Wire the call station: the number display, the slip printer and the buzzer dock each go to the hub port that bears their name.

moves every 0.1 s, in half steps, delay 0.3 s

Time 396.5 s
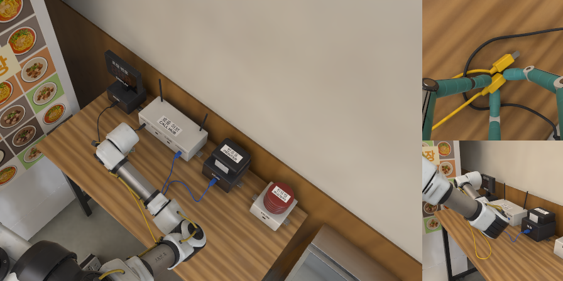C559 R443830424479593531544481588017t500492698i520511700m489510701e510782328

hold
hold
R498496499
R500492500
R503484503
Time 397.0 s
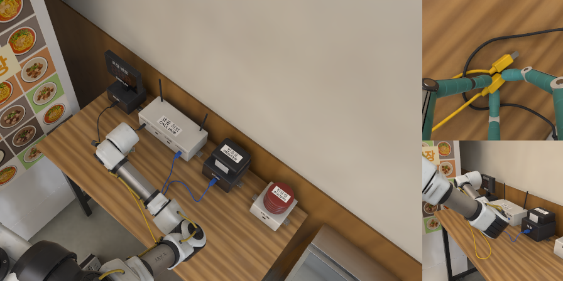C559 R443830424478593531544481588016t500492698i518510701m489509701e510782328

R506478508e509482511
R505474516
R502474520i506503499
R499482516i505502498
Ri505502498m511488495
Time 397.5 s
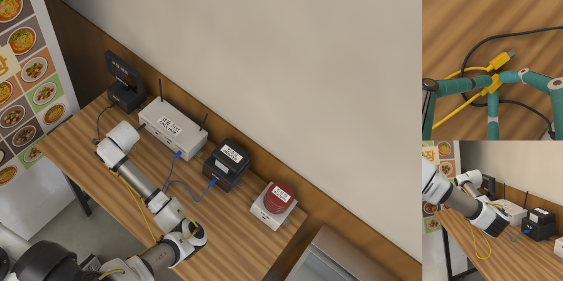C559 R444827425479593531544481588013t500493698i514508700m487508702e510781329

Rt500508497i502501500m513488495
Ri500500501
hold
hold
R489496520500508500500
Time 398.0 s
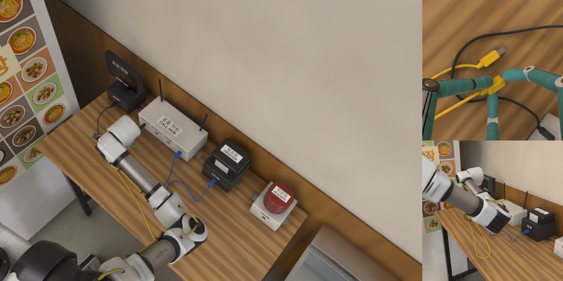C559 R444825427479593531544481588017t500494698i520511698m485509702e510779332

R482496540500516500500
R471498560500522500500
R465502566501526498500
R462508561501526498500
R463514553501522498500
R470518538500516500500
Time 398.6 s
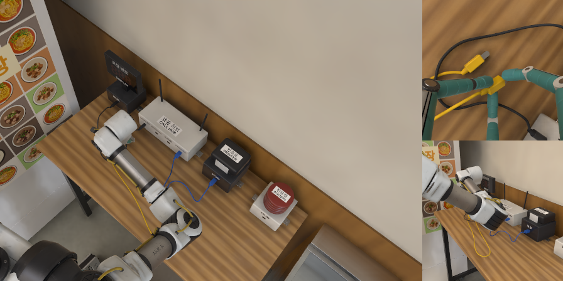C559 R441825436482593532553482583017t500494698i519510699m485509702e503778338

R479520525502510501500
R490516511502506501500
R497514503
hold
hold
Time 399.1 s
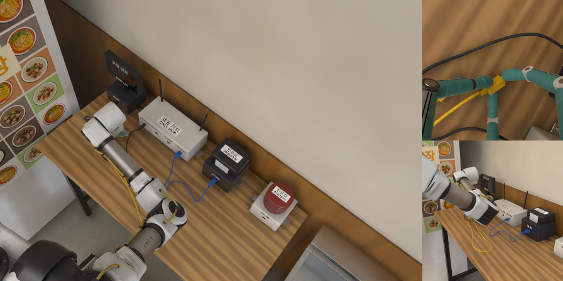C559 R436829444486593534562482576017t500494698i519510699m485509702e495779343

hold
hold
Rt500504499m507494498
Rt500499500m500500501
Ri501501500m499500500
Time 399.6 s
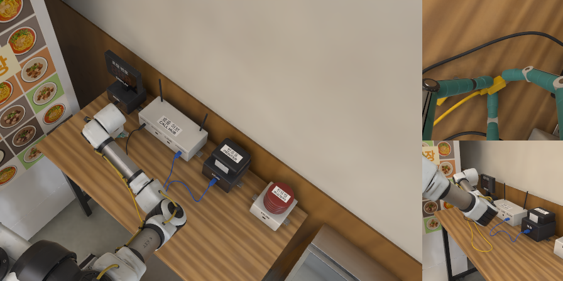C559 R436830444486593535563481576016t500494698i519510699m485509702e495779343

Rt500498500i502501500m498500500
Rt500498500i503502500m498501499
Rt500498500i503502500m497501500
Rt500487500i507504500m490505498
Rt500486501i506504500m490504498
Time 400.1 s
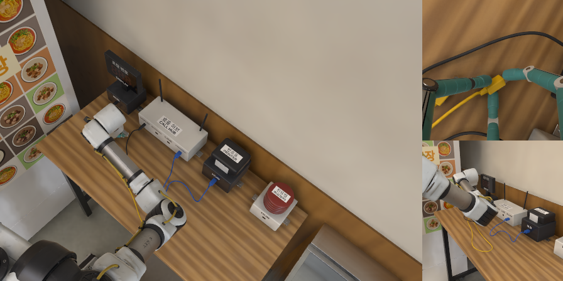C559 R436830444486593535563481576020t500492698i520511699m485510702e495779343

Ri503502500m492503497
Rt500496501i499500500
R496498501i497499500m501499499
Ri497498500m504498500
R496490499i497498500m504498501
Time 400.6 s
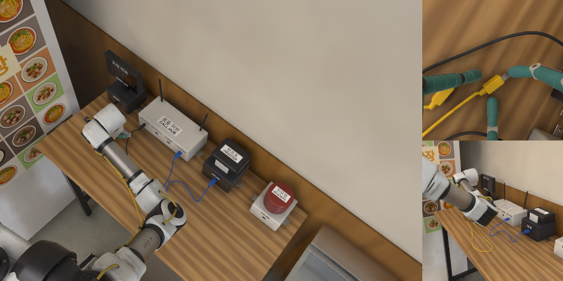C559 R436830444486593535563481576042t500477699i527515699m475514699e494779343

R498478499504500501500i496498500
R499472496511500504500
R501476492525500508500
R501484485533500513500e546540433
R502488482540500518500
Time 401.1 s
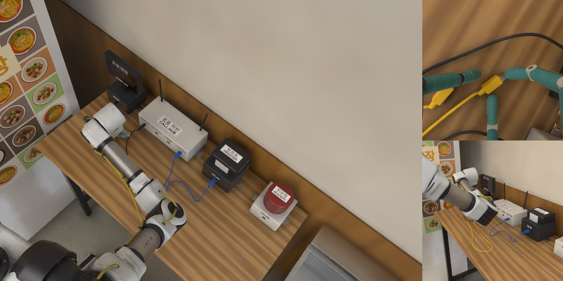C559 R436828444485592536563481576036t500476699i522513699m478512700e495779343

R501490479542500519500
R499492478544500519500
R498492476545500517500
R498496476545500517500
R498496480537498515500
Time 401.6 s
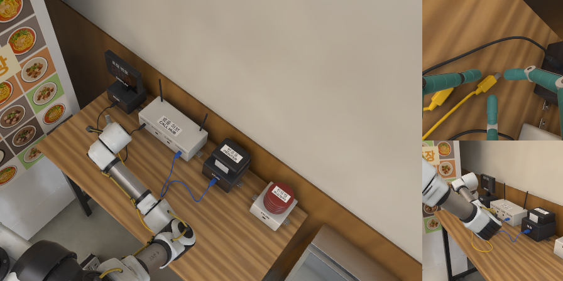C559 R436824443477579557565469569035t500476699i521512699m478512700e502787330

R498498487
R499498496511500504500
R498498499
hold
hold
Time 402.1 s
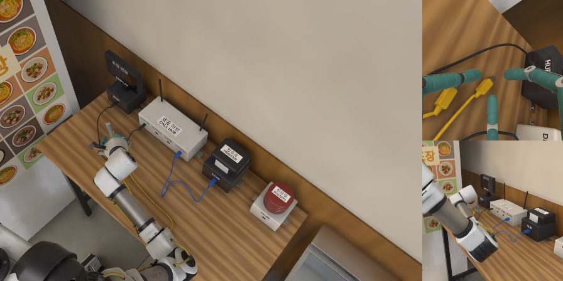C559 R436822440469559574569460561035t500476699i521512699m478512700e505797310

R500510506500512500500t500503500i499499500m503499500
R504520514500524500500t500503499i497498499m504498499
R501528515500528500500t500509497i489494497m512493496
R498528512500522500500t500501500i499500500m501499500e453524495
R497528509t500506499i494496498m507496498e472514495
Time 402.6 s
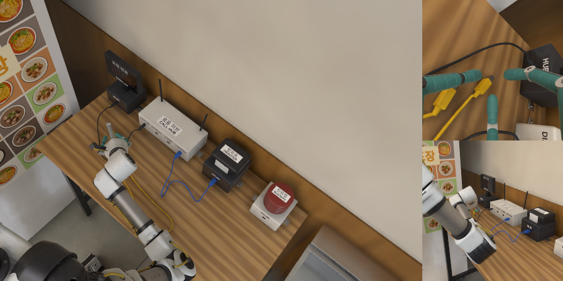C559 R436823441472559576571460558033t500478699i520512699m480512700e504798310

R498526506t500496502i505502502m495503502e485508495
Re492504497
hold
R498502499501502498500
hold
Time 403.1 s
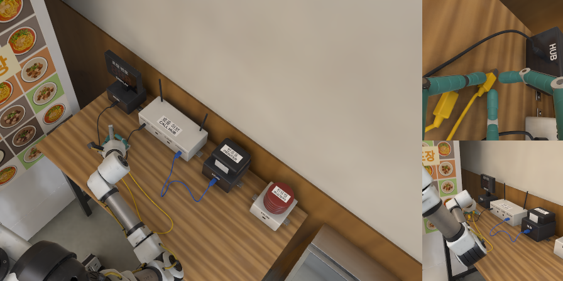C559 R437829443480559578577460549022t500482699i516509698m485508698e495803309

hold
R498498499500500500500
Rt500501500i501501500m505497501
Rt500507500
Rm506497501
Rm507496500
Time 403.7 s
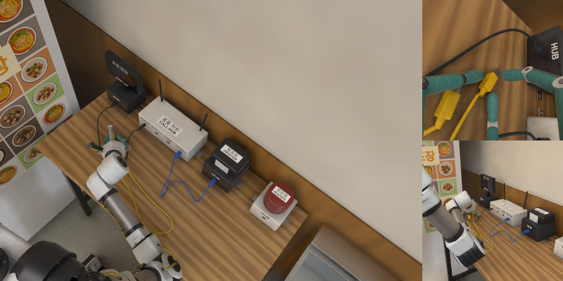C559 R437830444481559579577459549029t500479699i518510699m482510699e494803309

Rm505497499
Rt500502499m506496498
Rm508494497
Rt500503500m509492497
Rt500503500m508491496
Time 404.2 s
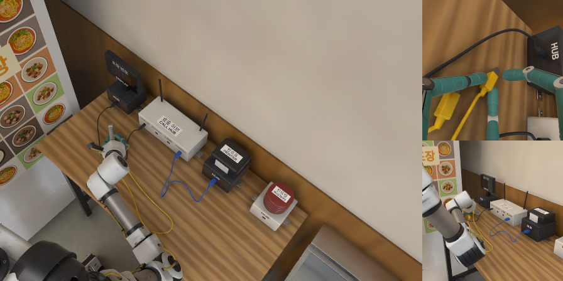C559 R437829444481559579577460549020t500485700i519511699m490506700e494803309

hold
Rm504491497
hold
hold
R496496499
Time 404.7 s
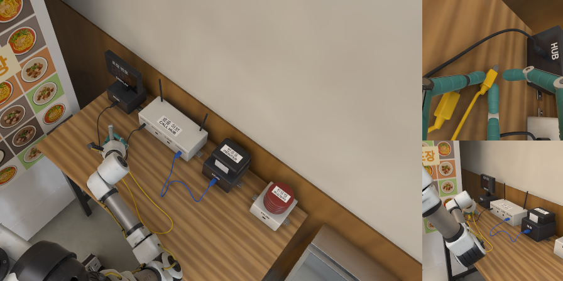C559 R437829444481559579577460549018t500483701i519511699m495504699e494803309

R496490499
R496480499
R496472499
R496462499
R496456499e514488515
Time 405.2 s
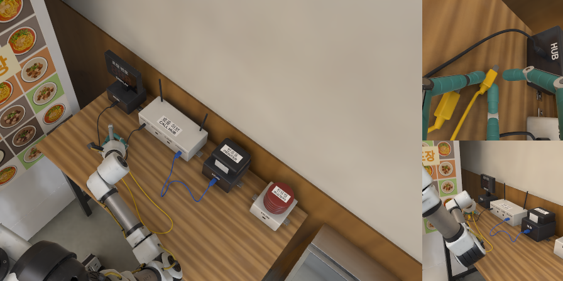C559 R437829443481559579577460549018t500483701i519511699m495504699e494803309

R498456499
R500462500
R498474499
hold
hold
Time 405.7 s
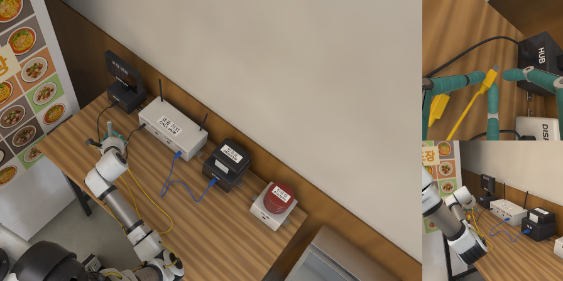C559 R437822443481559579577459549018t500483701i519511699m495504699e495802311

hold
hold
hold
R499510510
R499522521
R499534527
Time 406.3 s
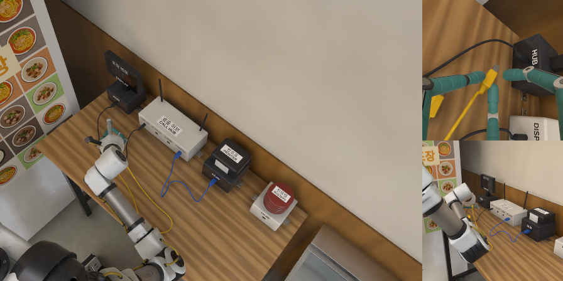C559 R437819443481559579577460549018t500483701i519511699m495504699e496801312

R500542525
R498540518
R497536509
R496526505
R497518501
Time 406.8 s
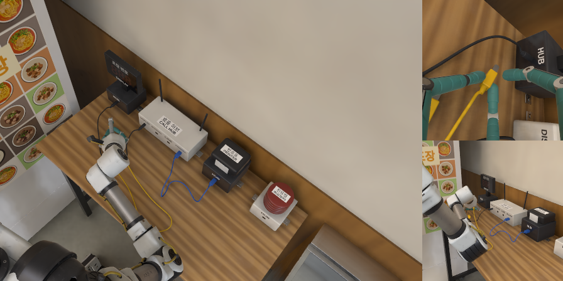C559 R437825448481559579577460549018t500483701i519511699m495504699e494801313

R497510501
Re506498500
hold
hold
hold
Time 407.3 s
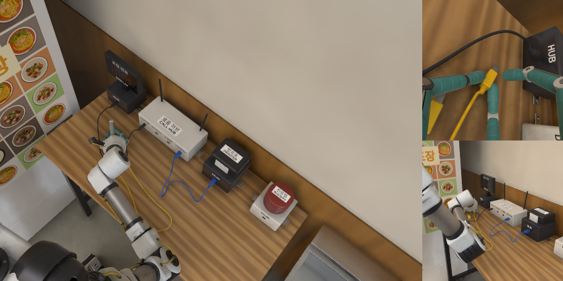C559 R437830449481559579577459549018t500483701i519511699m495504699e492802313

Rt500504499m498500501
Rt500501500m499500500
Rt500499500
Rt500497500i501501500m500499499
Rt500496500i502501500m499499499
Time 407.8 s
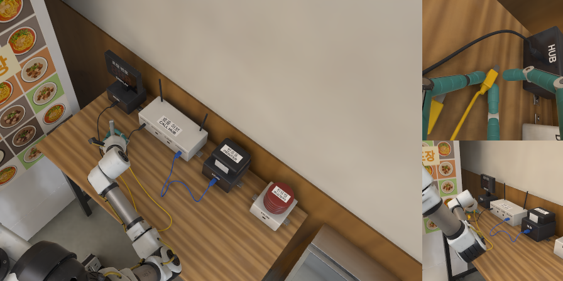C559 R437830449481559579577460549018t500484701i519511699m494505700e493802313

Rt500496500i503502500m498500500
Rt500492500i505503500m493502500
Rt500490500i506504500m486507500
Rt500490500i504502500m488506500
Rt500491500i501500500
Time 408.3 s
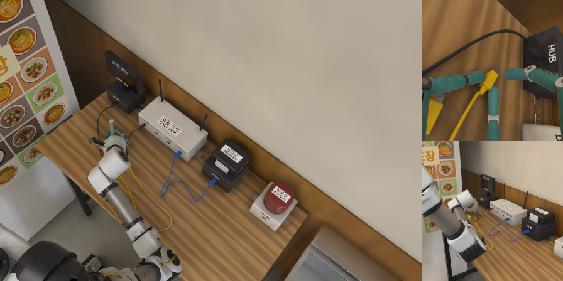C559 R437830449481559579577460549023t500482700i522513699m492506699e493802313

Ri497498500
R496500499t500496501i498499500
R497498497t500499501i496498500
R497488495500498500500t500505500i491495498m509495498
R500476494500494500500t500515496i479488493m522487493
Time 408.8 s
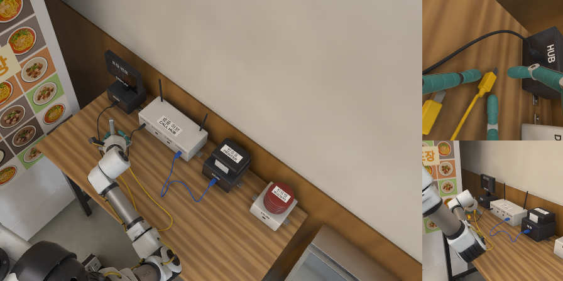C559 R437829449481558579577460549038t500476698i525514699m479512699e493802313

R506464496501480498500t500523492i472484488m529483488
R508462494501470498500t500493502i507504503m490506503
R508472496500474500500
R503484497500484500500
hold
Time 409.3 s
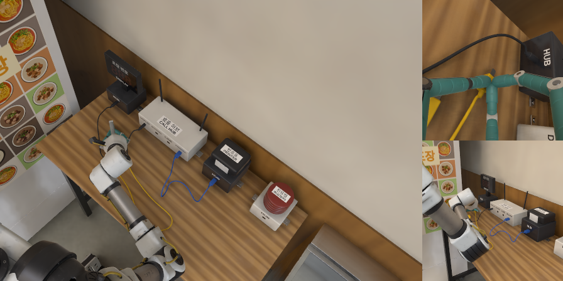C559 R437826448477559578574459553000t500492694i506502693m497500693e496801313

hold
hold
hold
R499510502500492500500t500501500i499499500m501499500
R500520506500486500500t500506499i492496498m507496498
R504526508500486500500t500502500i498499500m502499500
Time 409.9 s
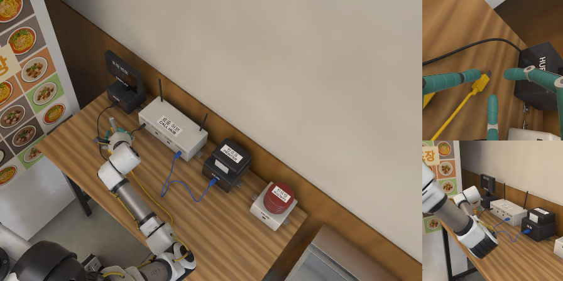C559 R438823447470559575569459560035t500476700i521512700m479512699e503796315

R502524507500488500500t500504499i495497499m505497499
R497522503t500510497i488493496m512493496
R494520504t500502500i497498500m502499500
R495514503t500497502i505503502m495503502
Rt500494502m491504503
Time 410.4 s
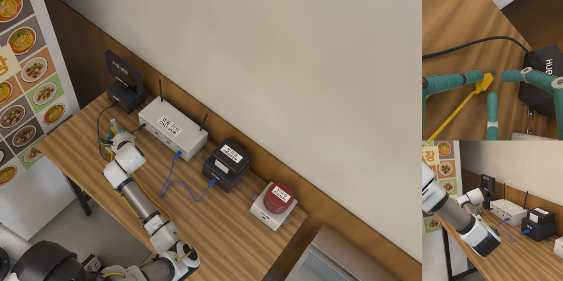C559 R438827448464559573565459565027t500479699i517509699m483510699e506794315

Rm493503502
Rm498501501
Rt500497501
hold
Rt500499501i499499500m501499500
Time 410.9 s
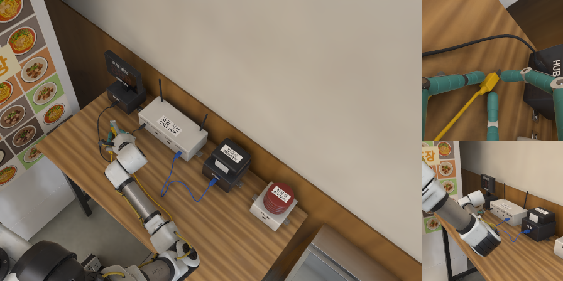C559 R438830449463559572564459565026t500481699i517510700m483511700e506794316

Rt500507498i489494497m510493497
R496500501t500514495i480489492m519488492
Rt500519493i476486490m524486490e507492504
Rt500512496i488493495m514491494
Rt500503500i501500501m503497499
Rt500500501i504502502m500499500
Rt500500501i504502502m500499501
R498498499t500504501i506503499m504496501
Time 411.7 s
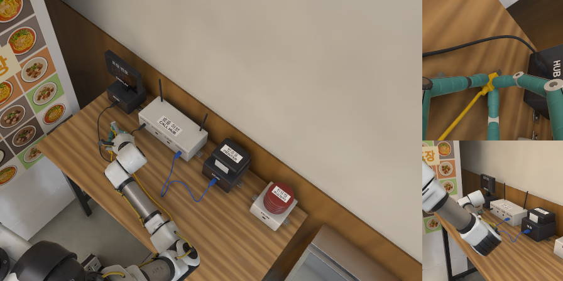C559 R438830449463559572564459566006t500488697i505503696m491507697e506793316

Rt500506500m503495501
Ri504503499m502493501
Ri507504500m502492501
Ri507504500m503490499
Rm506488497
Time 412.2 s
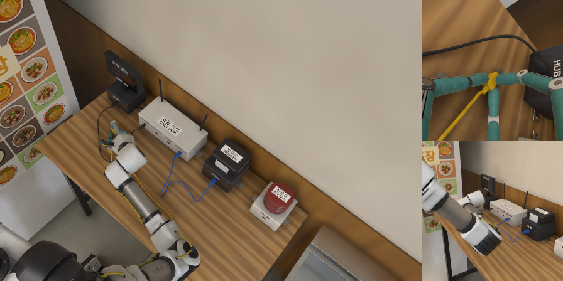C559 R438830449463559572564459566013t500488700i512507696m490508700e507793316

hold
hold
hold
hold
R496494499
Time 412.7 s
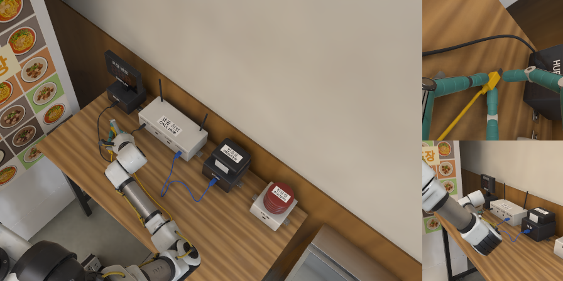C559 R438830449463559572564459566018t500487700i519511696m489506702e507793316

R498488499
R499478497
R499468497
R498460499
R495454503
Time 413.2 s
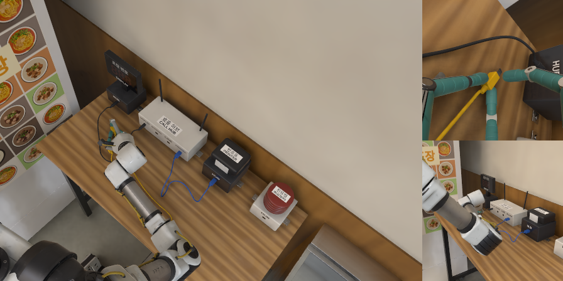C559 R438829449463559572564459566019t500487700i519511696m489505702e507793316

R497454503
R497458501
R498472499
R498486499
hold
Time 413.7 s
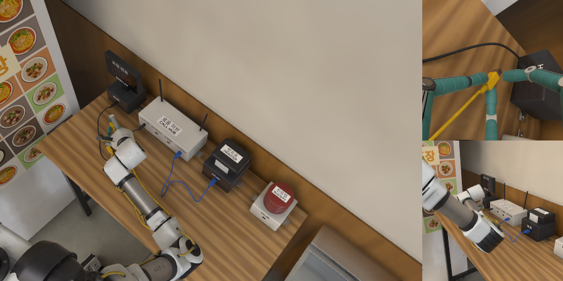C559 R438821449463559572564459566019t500487700i519511696m489504702e508791318

hold
hold
R515480480
R533464458
R558448435
R571444421e583466431
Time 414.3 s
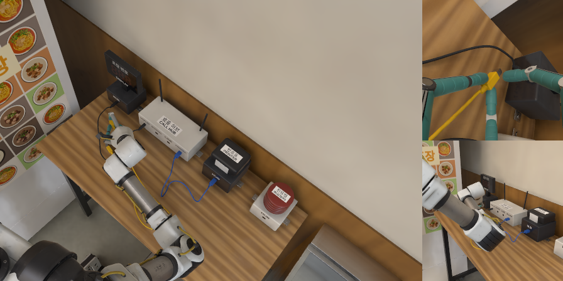C559 R438819449463559572564459566019t500487700i519511696m489504702e509790319

R585450411e592458415
R595460407499500502500e590452402
R600474405498502506500e583454385
R600482405499506510500e573456373
R597492406500514519500e556464360
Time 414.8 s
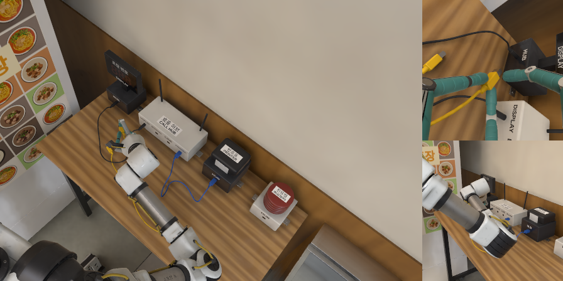C559 R451809435464559572564459565019t500487700i519511696m489504702e521786308

R591494411501522528500e541468353
R588498414501528534500
R587498418500530538500
R585500417502530539500
R583498416502530539500
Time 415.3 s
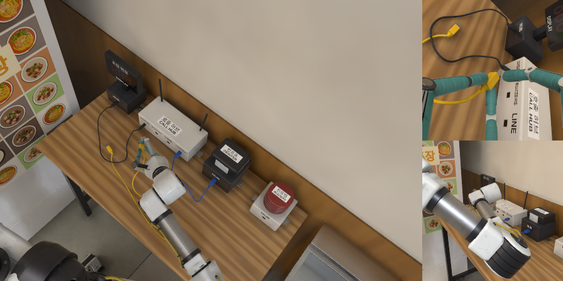C559 R474806414463553576576470557019t500487700i519511696m488504702e536777275

R583502418502530539500
R583502423502530539500
R584502427502530539500
R585502430500530536500
R585502430500530536500
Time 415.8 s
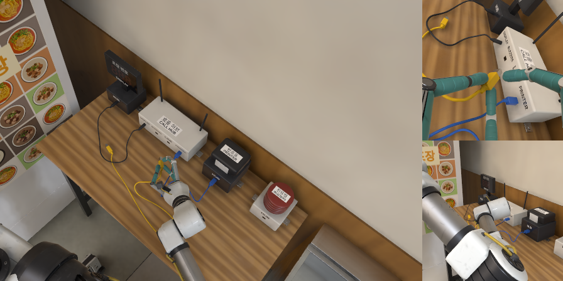C559 R491806399467544584591491541019t500487700i519511696m488504702e537770253

R587502430500532536500
R589504431502532539500
R588504433502532539500
R590504433502530539500
R588500433502530537500
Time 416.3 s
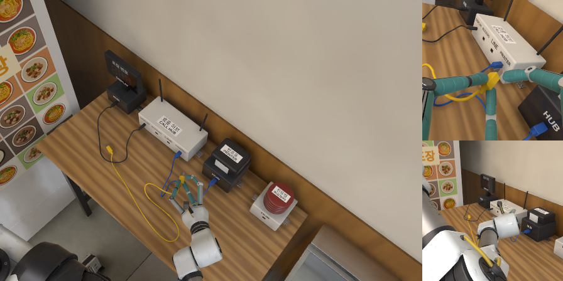C559 R509806385475535590597517520019t500487700i519511696m488504702e533761232

R589498435502532537500
R591498438500532538500
R589500442500532538500
R587502443500532538500
R588508441502532539500
